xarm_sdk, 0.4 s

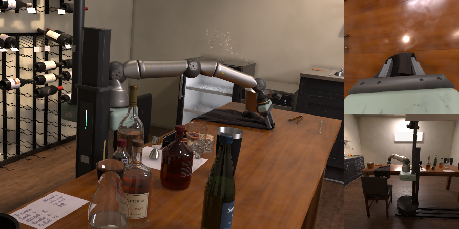R 500 -685 788, 22 -34 -91, -97 -6 -21, 50. Base. Camera -1702 -1171 1331, 87 42 -24, 45 -89 8
arm.set_servo_cartesian([499.8, -685.3, 788.3, -166.8, -20.3, -91.0])
arm.set_gripper_position(383)
base.move(0.0, 0.0, 0.0)

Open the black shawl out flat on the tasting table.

arm.set_servo_cartesian([492.9, -677.3, 843.3, -166.8, -20.4, -91.0])
base.move(-0.1, 0.0, 0.0)
